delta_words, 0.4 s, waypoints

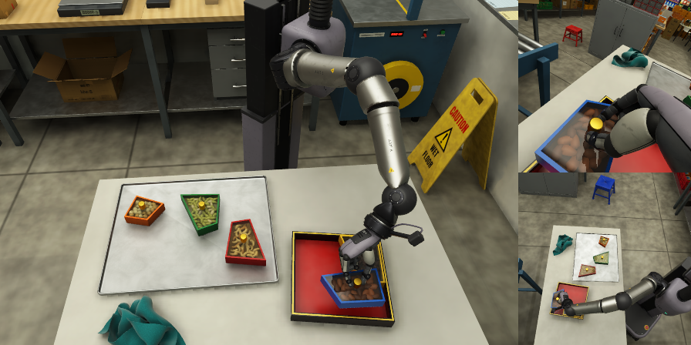R 208 780 425, 6 86 -50, -99 0 -13, 6, tips 12 25 104, 13 50 105, 6 38 53, -9 36 47. Base. Camera 894, 0 72 69, 100 0 0

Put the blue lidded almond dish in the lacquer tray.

R right 27 down 14 away 2 cw 5 close 6t503512497i502488495m500499501r500500501 B500500500
